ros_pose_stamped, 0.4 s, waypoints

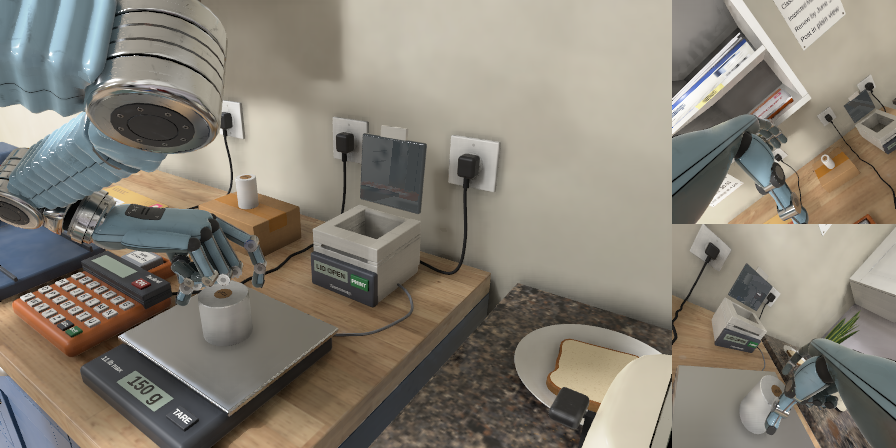R 422 -234 112, 12 -12 -99, 70 -69 17, 48, tips 16 40 127, 17 139 128, 7 69 81, -9 63 72, -20 61 62. L 476 50 461, 0 0 -100, -100 0 0, 108, tips 16 -23 126, 25 -155 127, 7 -155 127, -11 -156 122, -28 -156 103. Camera 78 -718 454, 70 58 -41, 63 -78 -3
right_pose: {position: {x: 0.4216, y: -0.2342, z: 0.1117}, orientation: {x: 0.919, y: 0.385, z: 0.033, w: 0.080}}
right_gripper: {position: 0.0476}
right_thumb: {thumb_x: 0.0164, thumb_y: 0.0398, thumb_z: 0.1273}
right_index: {index_x: 0.0166, index_y: 0.1388, index_z: 0.1276}
right_middle: {middle_x: 0.0065, middle_y: 0.0691, middle_z: 0.0811}
right_ring: {ring_x: -0.0092, ring_y: 0.0628, ring_z: 0.0718}
right_little: {little_x: -0.0205, little_y: 0.0607, little_z: 0.0622}
left_pose: {position: {x: 0.4755, y: 0.0503, z: 0.4608}, orientation: {x: -0.708, y: 0.706, z: 0.000, w: 0.002}}
left_gripper: {position: 0.1080}
left_thumb: {thumb_x: 0.0161, thumb_y: -0.0229, thumb_z: 0.1264}
left_index: {index_x: 0.0249, index_y: -0.1552, index_z: 0.1273}
left_middle: {middle_x: 0.0065, middle_y: -0.1551, middle_z: 0.1273}
left_ring: {ring_x: -0.0114, ring_y: -0.1558, ring_z: 0.1224}
left_little: {little_x: -0.0280, little_y: -0.1557, little_z: 0.1031}

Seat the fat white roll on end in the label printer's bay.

right_pose: {position: {x: 0.4217, y: -0.2329, z: 0.0907}, orientation: {x: 0.919, y: 0.385, z: 0.033, w: 0.079}}
right_gripper: {position: 0.0475}
right_thumb: {thumb_x: 0.0163, thumb_y: 0.0387, thumb_z: 0.1274}
right_index: {index_x: 0.0166, index_y: 0.1390, index_z: 0.1276}
right_middle: {middle_x: 0.0066, middle_y: 0.0691, middle_z: 0.0810}
right_ring: {ring_x: -0.0093, ring_y: 0.0628, ring_z: 0.0716}
right_little: {little_x: -0.0198, little_y: 0.0608, little_z: 0.0625}
left_pose: {position: {x: 0.4756, y: 0.0507, z: 0.4610}, orientation: {x: -0.708, y: 0.706, z: 0.000, w: 0.002}}
